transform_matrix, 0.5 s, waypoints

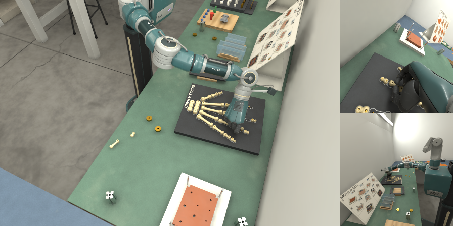R 721 -262 25, 13 1 -99, 20 -98 2, 0, tips 18 36 106, 19 53 108, 6 45 63, -10 43 56, -22 42 51. Base. Camera 845 -866 877, -38 47 -80, 79 62 -1
matrix: 0.971 0.200 0.132 0.721 0.200 -0.980 0.010 -0.262 0.131 0.017 -0.991 0.025; gripper: 0.000; thumb: 0.018 0.036 0.106; index: 0.019 0.053 0.108; middle: 0.006 0.045 0.063; ring: -0.010 0.043 0.056; little: -0.022 0.042 0.051
base: 0.000 0.000 0.000

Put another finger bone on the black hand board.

matrix: 0.971 0.201 0.132 0.720 0.201 -0.980 0.011 -0.262 0.131 0.016 -0.991 0.023; thumb: 0.018 0.042 0.103; index: 0.020 0.046 0.104
